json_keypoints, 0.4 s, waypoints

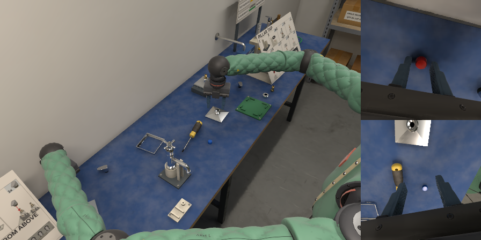R 697 -201 152, 0 0 -100, -91 -41 0, 54. L 986 435 20, 0 0 -100, -2 -100 0, 34. Base. Camera 232 652 965, 45 -57 -68, -80 -60 -3
{"right": {"points": [697.1, -201.0, 272.3, 730.8, -185.7, 152.4, 663.6, -215.7, 152.3]}, "left": {"points": [986.0, 435.1, 139.8, 985.4, 408.0, 19.8, 986.3, 462.3, 19.8]}, "base": [0.0, 0.0, 0.000]}

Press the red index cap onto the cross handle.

{"right": {"points": [697.4, -200.7, 272.3, 730.8, -185.4, 152.3, 663.6, -215.5, 152.4]}, "left": {"points": [987.1, 434.6, 137.6, 986.6, 408.9, 17.6, 987.0, 460.2, 17.6]}}
